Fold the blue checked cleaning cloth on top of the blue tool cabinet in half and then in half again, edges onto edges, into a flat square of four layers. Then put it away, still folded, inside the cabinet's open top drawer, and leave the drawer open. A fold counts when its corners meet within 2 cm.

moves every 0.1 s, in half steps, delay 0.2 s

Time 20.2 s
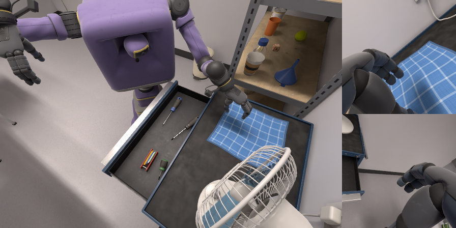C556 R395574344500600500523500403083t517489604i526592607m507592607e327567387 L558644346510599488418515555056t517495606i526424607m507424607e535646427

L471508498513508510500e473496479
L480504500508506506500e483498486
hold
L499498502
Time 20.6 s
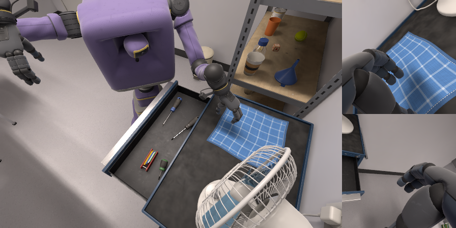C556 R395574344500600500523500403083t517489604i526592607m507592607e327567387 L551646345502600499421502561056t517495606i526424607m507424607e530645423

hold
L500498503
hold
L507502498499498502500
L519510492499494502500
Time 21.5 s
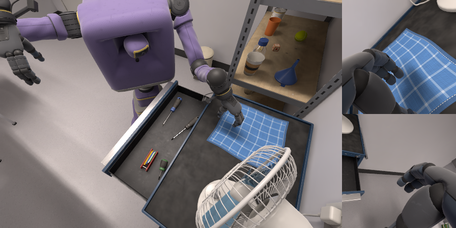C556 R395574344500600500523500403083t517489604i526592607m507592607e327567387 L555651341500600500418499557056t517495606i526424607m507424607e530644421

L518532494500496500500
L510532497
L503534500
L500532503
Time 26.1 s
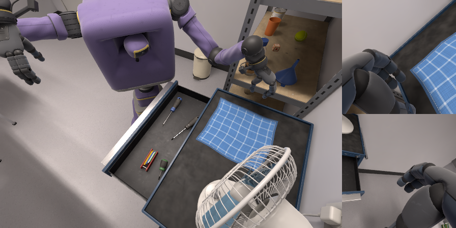C556 R395574344500600500523500403083t517489604i526592607m507592607e327567387 L588634366500600498415501552036t517485606i526434607m507434607e553638435

L554510471497496500500e490478467
L551514471e489478466
L546518470e489476466
L538520471500500497500e490474467
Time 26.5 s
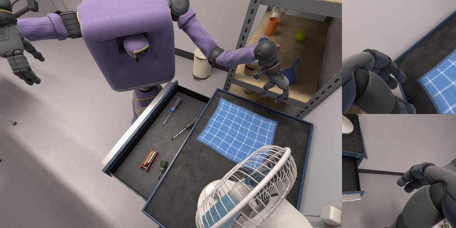C556 R395574344500600500523500403083t517489604i526592607m507592607e327567387 L599636359499600497413501549036t517485606i526434607m507434607e552634429

L531522471501502498500e489474469
L521522473501504498500e491474470
L513522474503506500500e490476474
L509518479502506497500e493478477
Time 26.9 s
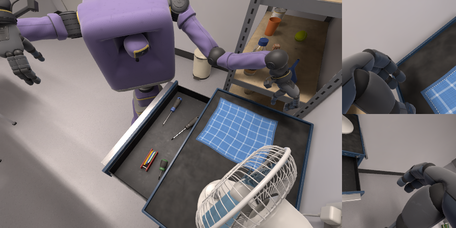C556 R395574344500600500523500403083t517489604i526592607m507592607e327567387 L608641352499600497413501550036t517485606i526434607m507434607e550628422

L504514482502504497500e494482482
L500508487501504498500e496484486
L499504494
hold
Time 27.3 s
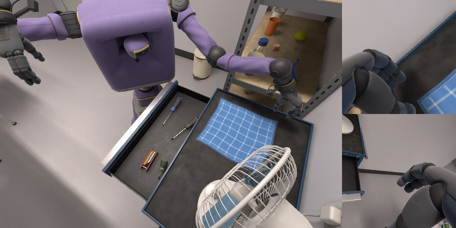C556 R395574344500600500523500403083t517489604i526592607m507592607e327567387 L610646347500600500415500553036t517485606i526434607m507434607e548624417

hold
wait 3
L498498503
hold
hold
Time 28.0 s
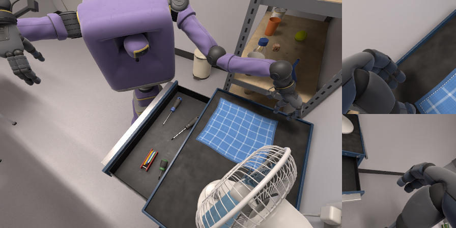C556 R395574344500600500523500403083t517489604i526592607m507592607e327567387 L610647346500600500416500554036t517485606i526434607m507434607e547623417

hold
L499514504
L499530504
L499540502
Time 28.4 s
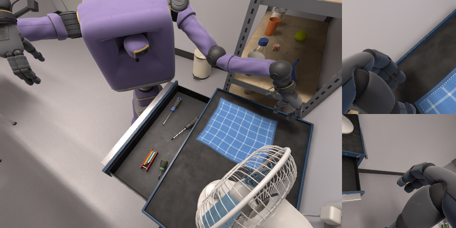C556 R395574344500600500523500403083t517489604i526592607m507592607e327567387 L610647346500600500416500554036t517485606i526434607m507434607e547623417

L499540502
L499538502
L498536503
L498532503
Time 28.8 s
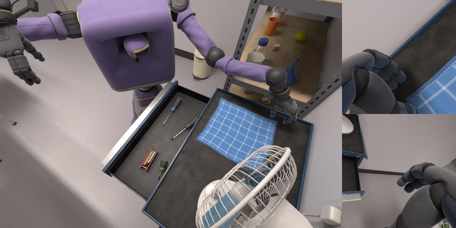C556 R395574344500600500523500403083t517489604i526592607m507592607e327567387 L610657346500600500416500555036t517485606i526434607m507434607e547627418

L500526503
L500514503
L499504504
hold
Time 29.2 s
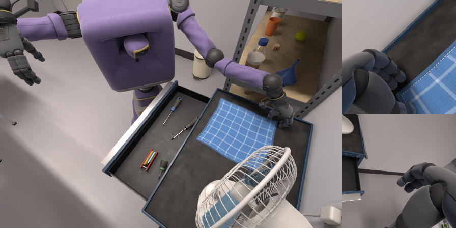C556 R395574344500600500523500403083t517489604i526592607m507592607e327567387 L610662346500600500416500555037t517486606i526434607m507434607e546628419

Lt500500499
Lt500493500i500505500m500505500
L496506505t500494500
L495508506t500495500i500505500m500505500
L494508508t500495500i500505500m500505500
L494508508t500495500i500505500m500505500
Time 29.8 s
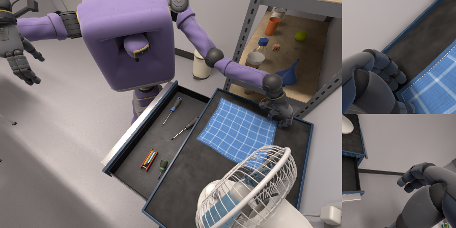C556 R395574344500600500523500403083t517489604i526592607m507592607e327567387 L610662346500600500416500554031t516483606i526437607m507437607e546628419

L495508506i500505500m500505500
L495508506t500496500i500505500m500505500
L494508508t500496500i500505500m500505500
L494508508t500496500i500505500m500505500
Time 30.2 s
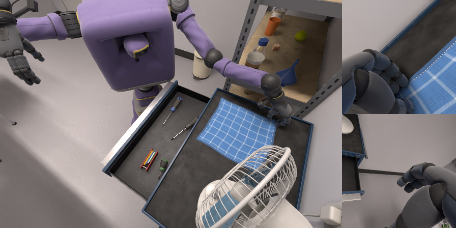C556 R395574344500600500523500403083t517489604i526592607m507592607e327567387 L609663346500600500416500554019t516478606i526443607m507443607e545630420

L494508508t500496500i500505500m500505500
L494508508t500496500i500505500m500505500
L494508508t500496500i500505500m500505500
L494508508t500496500i500505500m500505500
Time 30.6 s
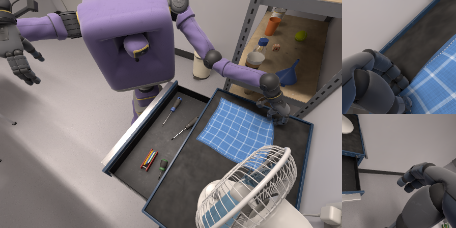C556 R395574344500600500523500403083t517489604i526592607m507592607e327567387 L608663347500600500416500554010t516474606i526449607m507449607e545631420

L494506508t500496500i500505500m500505500
L495506506t500496500i500505500m500505500
L495506506t500496500i500506500m500506500
Lt500495500
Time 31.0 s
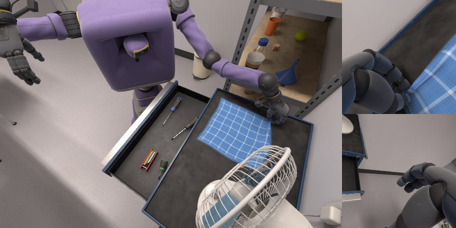C556 R395574344500600500523500403083t517489604i526592607m507592607e327567387 L607663348500600500416501554000t517469605i526454607m507454607e544633421

L491496508t501492498i500506497m500504498
L487482510500502500500t502479492i500514492m500509495
L483462512t504469485i500521486m500513492
L479450514497500498500t504467483i500523485m500514492
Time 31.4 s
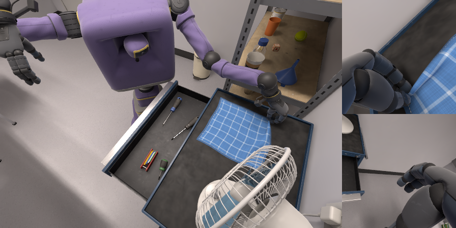C556 R395574344500600500523500403083t517489604i526592607m507592607e327567387 L605662349500600500416500554000t517469606i526457608m507456608e543635422

L479446514498500496500
L480450515498500496500
L484456513
L488468509498500499500
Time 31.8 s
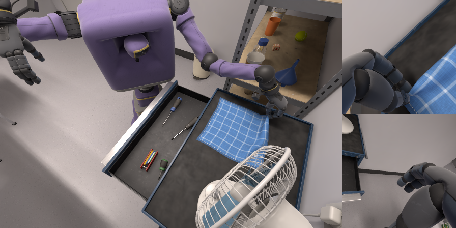C556 R395574344500600500523500403083t517489604i526592607m507592607e327567387 L602653351502600498416503555000t516467606i526458607m507458607e542637423

L493480505
hold
hold
hold
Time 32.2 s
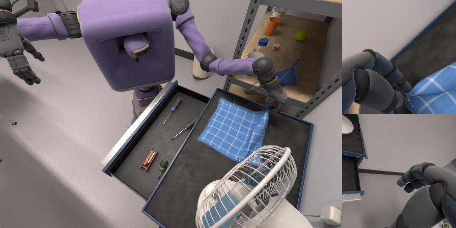C556 R395574344500600500523500403083t517489604i526592607m507592607e327567387 L600647352504600497416505555000t516467606i526458607m507458607e541637423

hold
L487484510500500497500
L472472519497500495500
L458460528496500492500
L447454538495500491500
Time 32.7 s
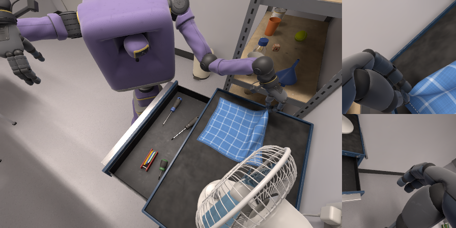C556 R395574344500600500523500403083t517489604i526592607m507592607e327567387 L598645354505600497416506555000t516467606i526458607m507458607e540639424

L435460543493500489500
L428474546493502489500
L427492547495502491500
L429508548495500491500e470548548
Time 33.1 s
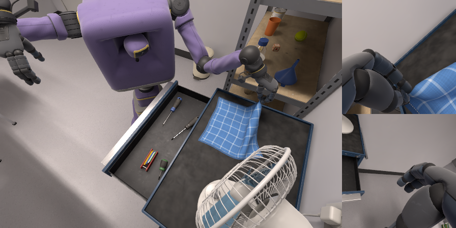C556 R395574344500600500523500403083t517489604i526592607m507592607e327567387 L588637360511599492417514554000t516467606i526458607m507458607e536645427

L431520545495500491500e481546559
L437528542496500492500e477542561
L450534534497500495500i500521486e474534553
L461536527e483526550
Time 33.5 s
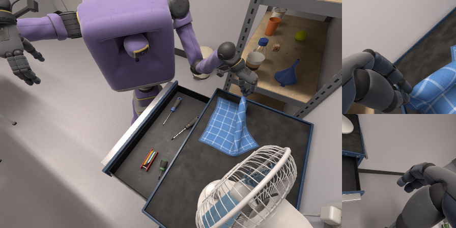C556 R395574344500600500523500403083t517489604i526592607m507592607e327567387 L572639371520597487419524553000t516467606i526458607m507458607e529657440

L467540522498500499500e496520553
L471542521e492518552
L471546521500502497500
L472544519
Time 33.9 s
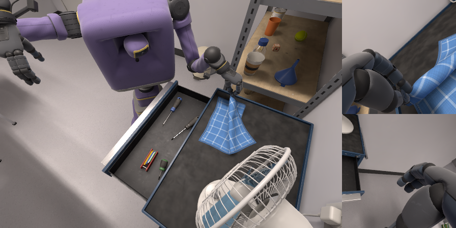C556 R395574344500600500523500403083t517489604i526592607m507592607e327567387 L564646376522596485419527552000t516467606i526458607m507458607e526662449

L474540517498500499500e490512545
L480532515497500498500t504469484m500513493e496508540
L490518510t503477489i500514491m500507495
Lt501494497i500499497m500494500
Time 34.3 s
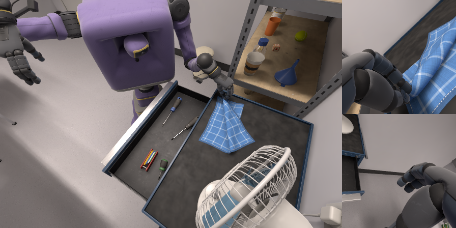C556 R395574344500600500523500403083t517489604i526592607m507592607e327567387 L558657380524596484420529552000t516467606i526458607m507458607e522665462

Lt500506500i500488500m500490500
Lt500508500i500488500m500491500
Lt500510501i500489500m500489500
Lt500505500i500495500m500495500
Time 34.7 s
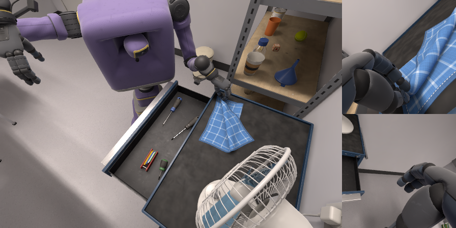C556 R395574344500600500523500403083t517489604i526592607m507592607e327567387 L557659381525596484420530552000t517467605i526453607m507453607e522666463

Li500498500m500498500
Li500501500m500501500
hold
hold
hold
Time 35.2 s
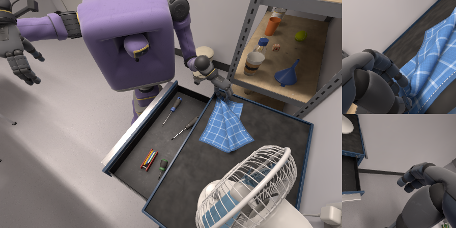C556 R395574344500600500523500403083t517489604i526592607m507592607e327567387 L557658381525596484420529552014t517475606i526445607m507445607e522666463

hold
L502500501
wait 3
L500482503502500504500
L502466501505500509500t500506500i500494500m500494500
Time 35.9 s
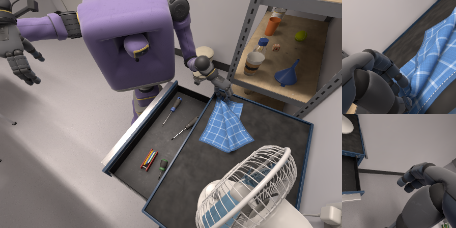C556 R395574344500600500523500403083t517489604i526592607m507592607e327567387 L557659380525596484420529552014t517475606i526445607m507445607e522666463

L502456494507498511500t500513500i500487500m500487500
L507454485509498512500
L513462464509496512500
L520472442507494511500
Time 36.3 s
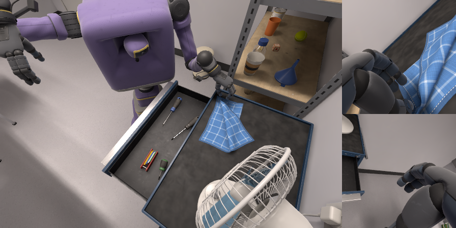C556 R395574344500600500523500403083t517489604i526592607m507592607e327567387 L557652379519597488418522553030t517482606i526437607m507437607e524664456

L525478423504492511500
L528480413504490511500
L528482410506490512500
L529482411504490511500
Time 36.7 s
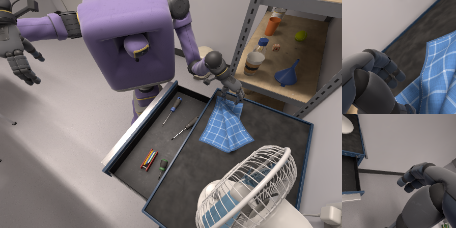C556 R395574344500600500523500403083t517489604i526592607m507592607e327567387 L561647365510599493414512550040t517488606i526432607m507432607e527657439

L528482415505490509500
L525484426504492508500
L519486444502494507500
L513490461501496506500
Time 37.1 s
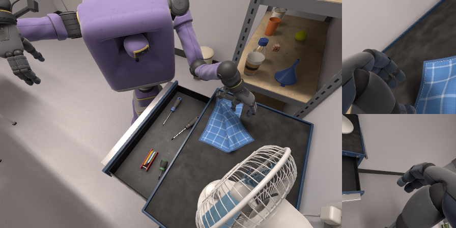C556 R395574344500600500523500403083t517489604i526592607m507592607e327567387 L567643346503600499410503544040t517488606i526432607m507432607e528644420

L508494481
hold
L500498503
hold
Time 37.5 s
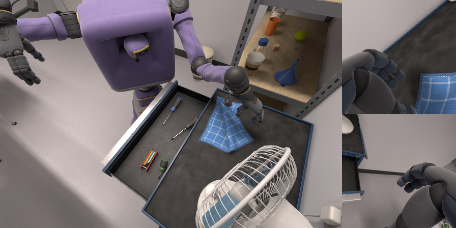C556 R395574344500600500523500403083t517489604i526592607m507592607e327567387 L569642338499600500409499542040t517488606i526432607m507432607e529634412

L502500501
L509510489500496500500
L517522475500494500500
L524536463500492500500
L532546456500492500500
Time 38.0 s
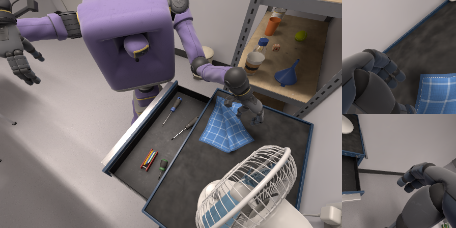C556 R395574344500600500523500403083t517489604i526592607m507592607e327567387 L570643337500600500409500541040t517488606i526432607m507432607e529634412

L527546463497492500500
L519540476497494500500
L509538489
L505536497
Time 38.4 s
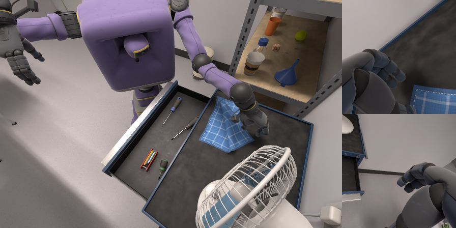C556 R395574343500600500523500403083t517489604i526592607m507592607e327567387 L575652328500600501407499536040t517488606i526432607m507432607e530626408

L502536501
L500532503
L499518504
hold
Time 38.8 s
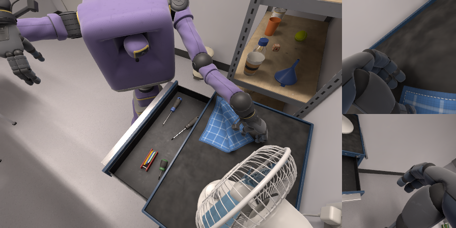C556 R395574344500600500523500403083t517489604i526592607m507592607e327567387 L577661326500600500406500535040t517488606i526432607m507432607e530625407

hold
L498508506t500494500i500505500m500505500
L495508506
L492510507i500505500m500505500
L494510508t501495500i500505500m500505500
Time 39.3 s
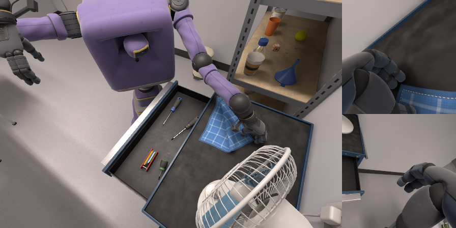C556 R395574344500600500523500403083t517489604i526592607m507592607e327567387 L577662326500600499406500535038t516487605i526434607m507434607e530626407

L494510508t501496500i500505500m500505500
L494510508t501496500i500505500m500505500
L492510507t501501500i500505500m500505500
L492510507i500505500m500505500
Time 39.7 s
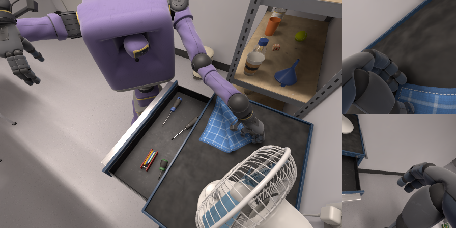C556 R395574344500600500523500403083t517489604i526592607m507592607e327567387 L575662326500600499406500535029t516483605i526439607m507439607e530627408

L491510508i500505500m500505500
L491510508i500505500m500505500
L491510508i500505500m500505500
L491510508i500505500m500505500
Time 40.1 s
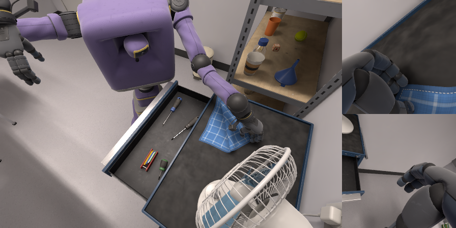C556 R395574344500600500523500403083t517489604i526592607m507592607e327567387 L574662327500600499406501535022t517482605i526444607m507444607e529628408

L491510508i500505500m500505500
L489510507i500505500m500505500
L489510507i500505500m500505500
L489510507i500505500m500505500
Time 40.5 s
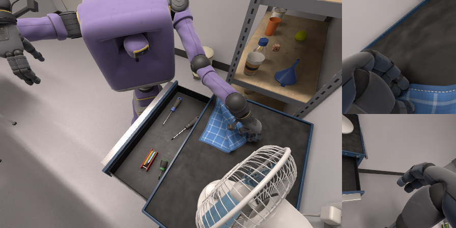C556 R395574344500600500523500403083t517489604i526592607m507592607e327567387 L573662327500600499406501535017t517482605i526450607m507450607e528629409

Li500505500m500505500
L492506507i500505500m500505500
L489494507502498501500i500505500m500505500
L485478506t500492499i500503498m500501499
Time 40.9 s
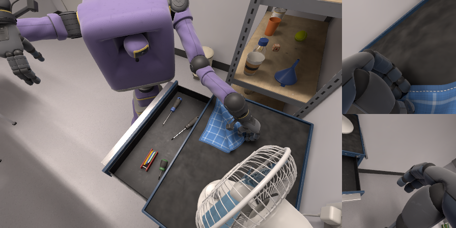C556 R395574344500600500523500403083t517489604i526592607m507592607e327567387 L573662328500600499406501535012t517482605i526455606m507455606e528630409

L482456504500498500500t501479495i500510494m500505497
L482442504500496500500t503469490i500516489m500509495
L482448504500496500500t503472489i500517489m500509496
L486462504500496500500
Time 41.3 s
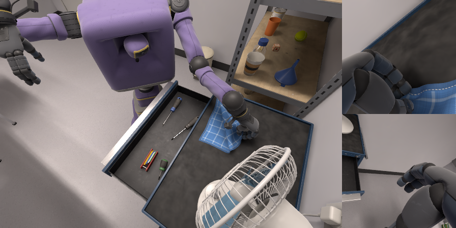C556 R395574343500600500523500403083t517489604i526592607m507592607e327567387 L570658328500600500406500534000t517476604i526460605m507460605e527630408

L493480502t503474489i500517489m500509496
L499490502i500518488m500510495
Lt503473488
Lt503472488
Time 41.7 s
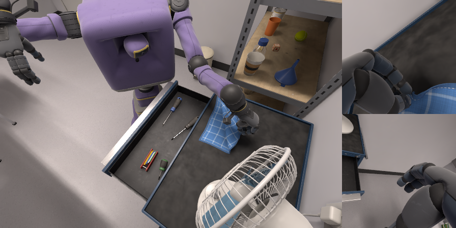C556 R395574344500600500523500403083t517489604i526592607m507592607e327567387 L567650328500600500405500531000t517472604i526461605m507461605e525628407

Li500518488
hold
L495492503500498500500
L482482504498494496500t503472487
L466472504498490493500
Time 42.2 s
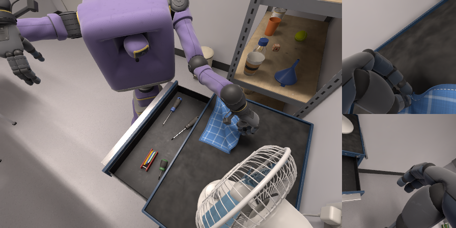C556 R395574344500600500523500403083t517489604i526592607m507592607e327567387 L567650328500600500405500531000t517472605i526461606m507461606e525628407

L452464506499486489500
L441464504498482486500
L432478505498480486500e466500491
L429496506498480486500e468502495
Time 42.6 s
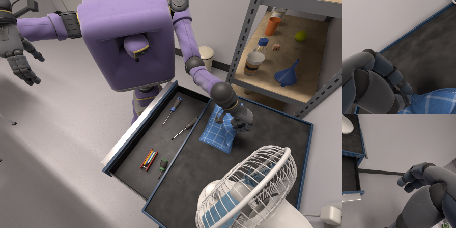C556 R395574344500600500523500403083t517489604i526592607m507592607e327567387 L559644329506600499403507523000t517472605i526461606m507461606e521629406

L431512507499480489500e472502496
L437524506500482490500e480500497
L448530505501486493500e487500497
L461530505500490497500e491498498
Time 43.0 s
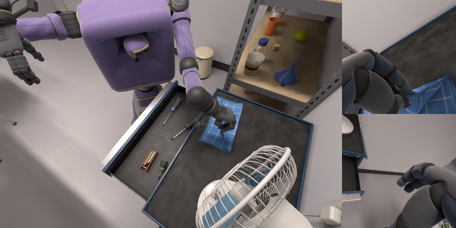C556 R395574344500600500523500403083t517489604i526592607m507592607e327567387 L542645329518598499402518506000t517472605i526461606m507461606e513630405

L468530505498492499500e494498498
L472532506500494500500e496498499
L475534506502496501500e497498498
L478532503502496501500e495496496
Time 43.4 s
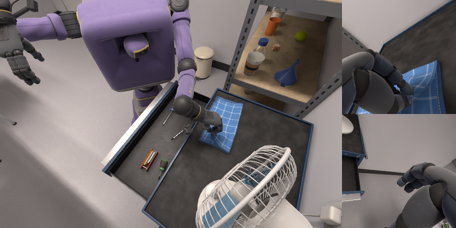C556 R395574344500600500523500403083t517489604i526592607m507592607e327567387 L535652330520598500402520500000t517472605i526461606m507461606e512630405

L479530504499496502500e495496496
L485520503499496502500t503474489i500516489m500508495e497494498
L493508505t501484495i500505495m500499498
L499500504500500500500t500498500i500490500m500489500
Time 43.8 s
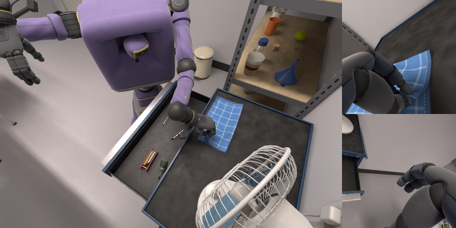C556 R395574344500600500523500403083t517489604i526592607m507592607e327567387 L530658330520598501402520497000t517472605i526461606m507461606e511630405

L500498503t500504501i500484501m500485501
Lt500507501i500485501m500486501
Lt500506501
Li500497500m500497500
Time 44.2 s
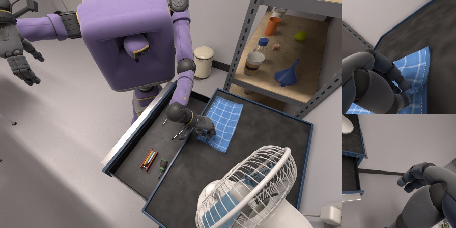C556 R395574344500600500523500403083t517489604i526592607m507592607e327567387 L530659330520598501402520497007t517472605i526449606m507449606e511630405

hold
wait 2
L493496499499504507500e505494497
L484496495499510514500
L479494494500512520500e508492496
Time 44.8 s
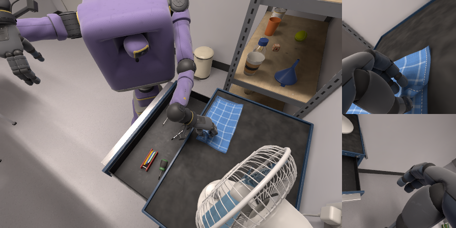C556 R395574344500600500523500403083t517489604i526592607m507592607e327567387 L530659330520598501402520497017t517476606i526444607m507444607e511630405

L477486494501514521500
L484464498500510513500
L494446501499506504500t500505500i500495500m500495500
L505452507499512502500t500514500i500486500m500486500
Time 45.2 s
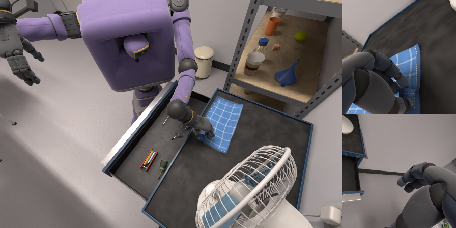C556 R395574344500600500523500403083t517489604i526592607m507592607e327567387 L525658328507600500400507506017t517476606i526444607m507444607e513630404

L510470510502522501500i500487500m500487500
L511482511502530501500
L511486511502534501500
L511488511500536503500
